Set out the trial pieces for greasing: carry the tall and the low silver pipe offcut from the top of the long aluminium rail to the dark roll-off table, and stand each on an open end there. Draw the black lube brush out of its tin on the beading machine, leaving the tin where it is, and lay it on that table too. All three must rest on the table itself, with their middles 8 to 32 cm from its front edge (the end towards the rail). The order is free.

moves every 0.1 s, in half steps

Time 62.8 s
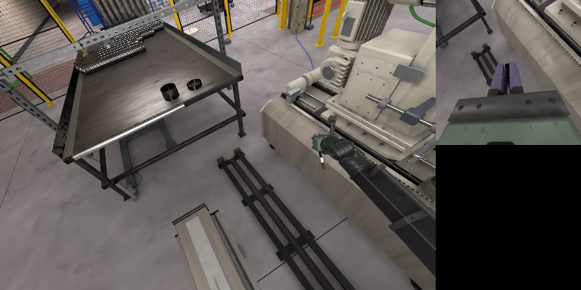C549 R583677395497558582600500503009e591649332

B511500500
B516500500
B521500500
B525500500
B530500500
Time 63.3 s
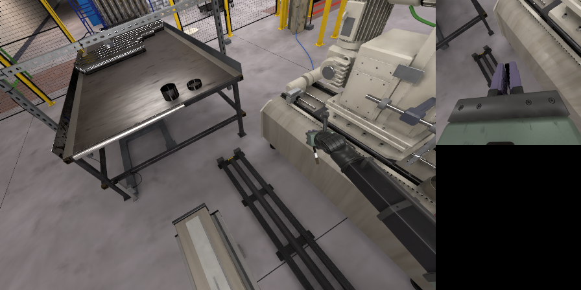C549 R579677403497558582600500503009e587649340

B534500500
B538500500
B542500499
B546500499
B550500500
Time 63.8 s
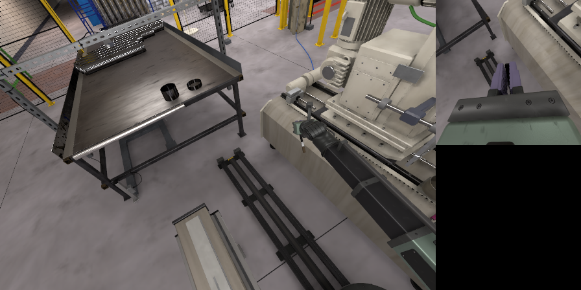C549 R568677424497558582600500503009e576649360

B554500500
B557500500
B559499500
B562499500
B565501499
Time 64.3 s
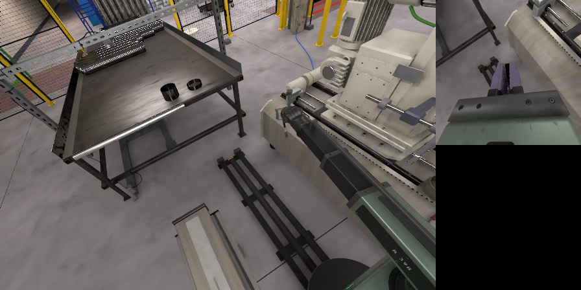C549 R555677449497558582600500503009e561649388

B567500499
B568499500
B570500500
B571500500
B572500500
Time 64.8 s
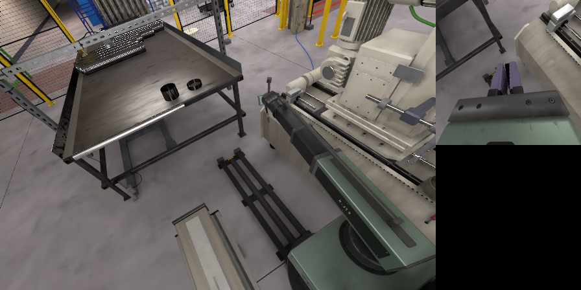C549 R535678487497558581600500503009e544649423

B572500500
B573500499
B573500499
B572500500
B571500500
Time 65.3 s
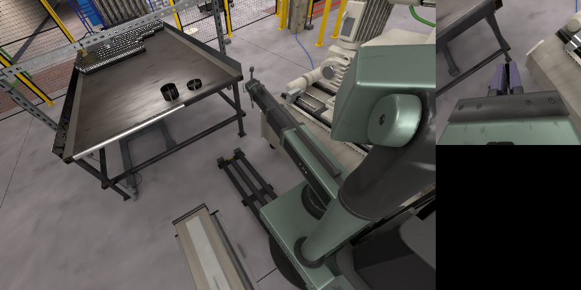C549 R517678523498558581600500503009e525649459

B570500500
B569500500
B567500499
B566501499
B563501500
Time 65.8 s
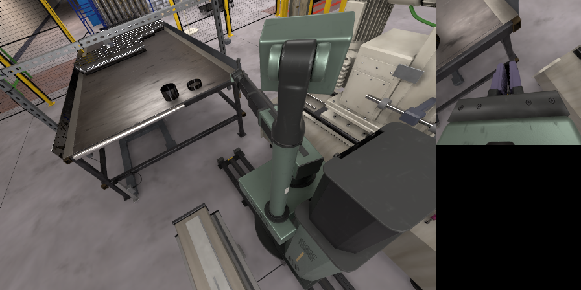C549 R499678557498558582600500503009e507649493

B560500500
B557500500
B554500500
B551500500
B548500499
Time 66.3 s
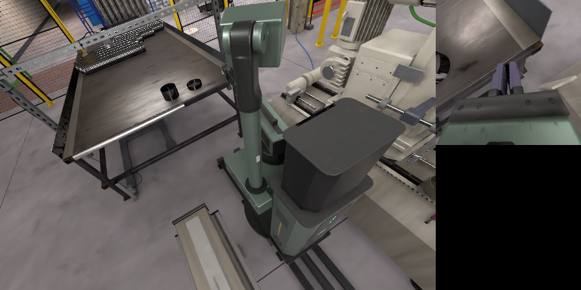C549 R484678584498558582600500503009e492649521

B544500499
B539500500
B535500500
B531500500
B527500500
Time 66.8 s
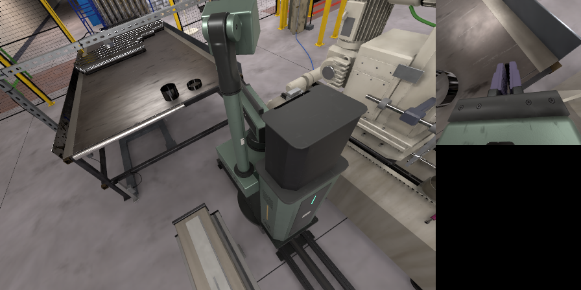C549 R475678604498558582600500503009e483649540

B522500500
B517500500
B512500500
B508500500
hold
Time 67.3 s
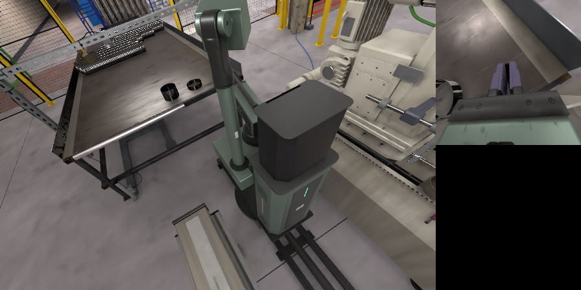C549 R471678611498558582600500503009e479649547

hold
hold
hold
hold
R494506510496500500500
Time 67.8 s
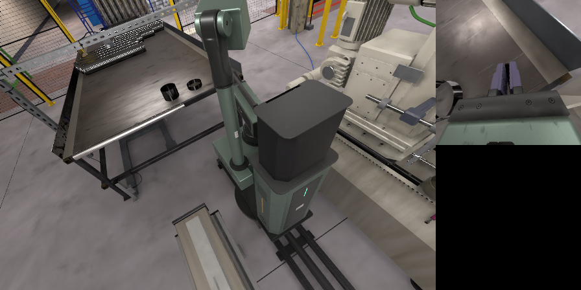C549 R470678612498558581600500503009e479649547

R487514521490500498500
R475522533484498499500
R468530541478498499500
R460536552472498497500
R454536554468498497500
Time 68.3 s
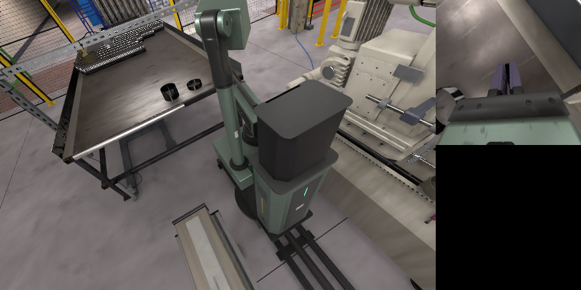C549 R462685623498573568600499504009e472649563

R452536554468498497500
R454534552468498497500
R458528544472498497500
R461522536476498499500
R471514527482498499500
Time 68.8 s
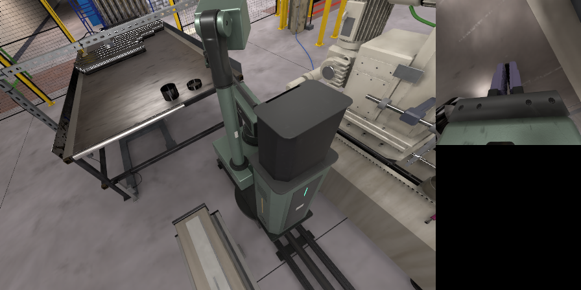C549 R450693635499589546600498506009e460649587

R481510519488498498500
R490504508492500500500
R496502502498500500500
hold
hold
hold
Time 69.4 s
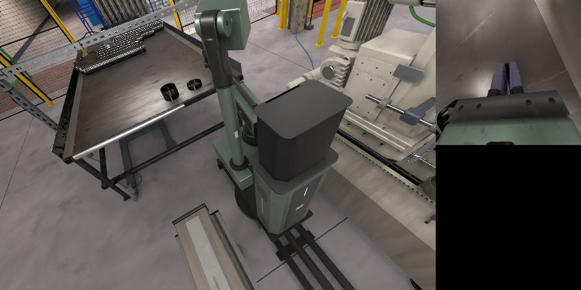C549 R448694637499591542600498507009e457649593

R500510500e502510500
R500526500e502526500
R500540500e500538500
R500540500e500540500
R500530500e500530500
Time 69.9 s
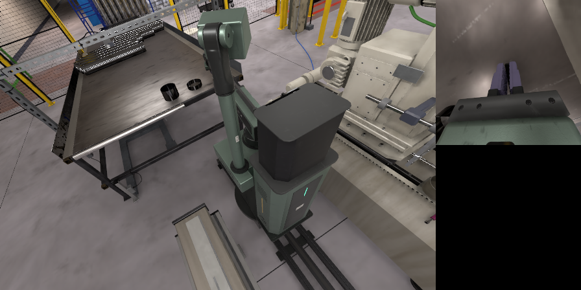C549 R448700637499591542600498507009e457657593

hold
R500502500
hold
hold
hold
R500502500500500500521
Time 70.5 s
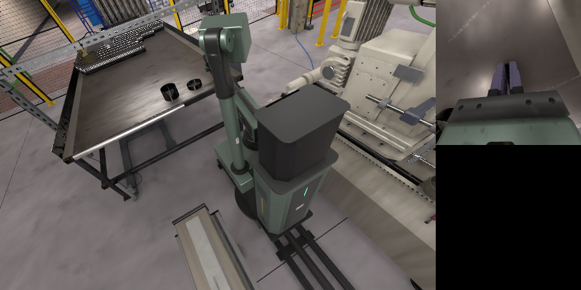C549 R448702637499591542600498507009e457658593

hold
hold
hold
hold
hold
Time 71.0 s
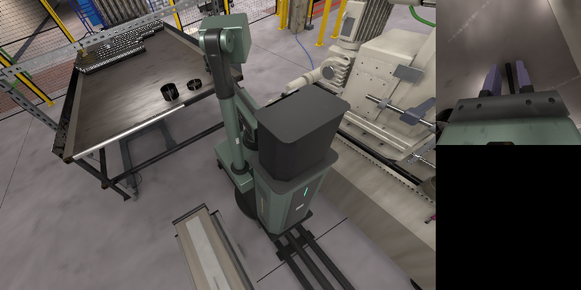C549 R448703637499591542600498507030e457658593

hold
hold
R500498500502500500520
R498494500508502502500
R498486500516504503500
R498480496522504503500
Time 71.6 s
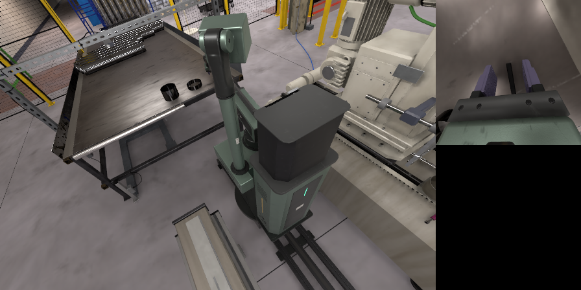C549 R448701637498586550600499505050e457658590

R501472484528504503500
R509466466534504503500
R518462445534502503500
R527462425532500503500
R532466413528500501500
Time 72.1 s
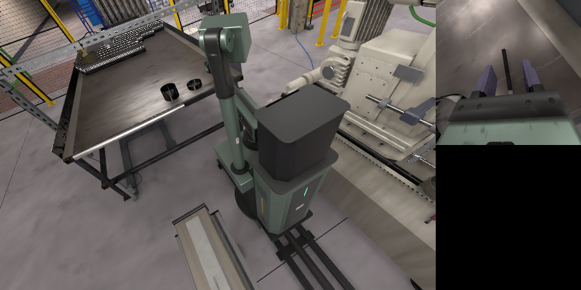C549 R453691623498568573600500503050e461658567

R534472407524500501500
R536476404518500501500
R538480404514500499500
R536484410512500500500
R533490417508500502500
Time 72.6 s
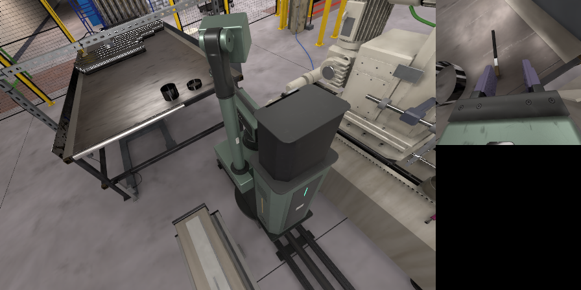C549 R462686597497556583600500503050e471658535

R527494431504502500500
R518498451502502500500
R511500474502500500500
R506500490
hold
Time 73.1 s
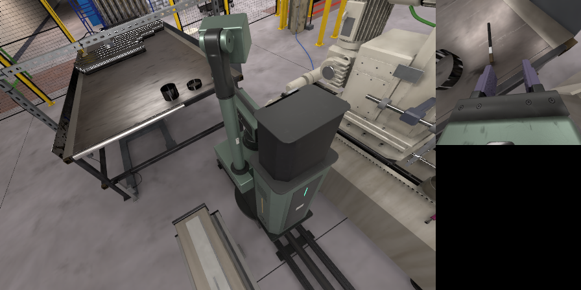C549 R466685587498554584600500503050e476659523

hold
hold
hold
hold
hold
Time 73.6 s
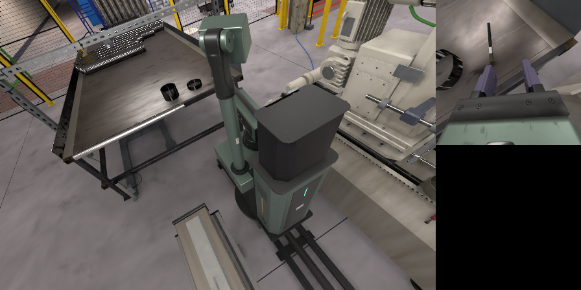C549 R466685587498554584600500502050e476658523

hold
hold
hold
hold
hold
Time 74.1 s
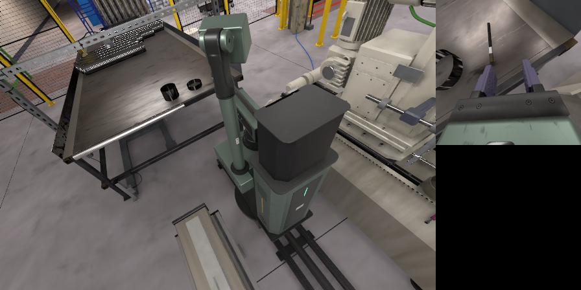C549 R466685587498554584600500502050e476658523

done
